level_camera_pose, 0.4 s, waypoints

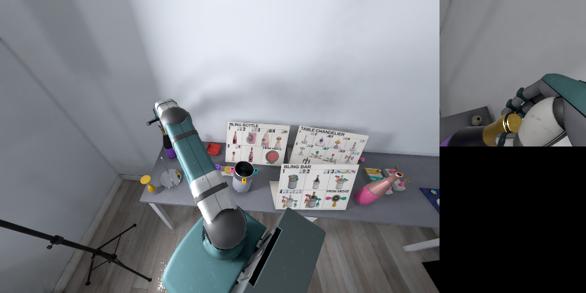R -367 709 780, 0 100 -1, -49 1 87, 21, tips 15 27 124, 25 63 125, 5 65 125. Base. Head -52 49. Camera 993, 0 75 66, 100 0 0
R408677445500600499451501587021t500500500i500500500m500500500 B500500500 E500500

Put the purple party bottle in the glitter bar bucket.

R414657441500600500453500588007t503530489i497486495m500484493
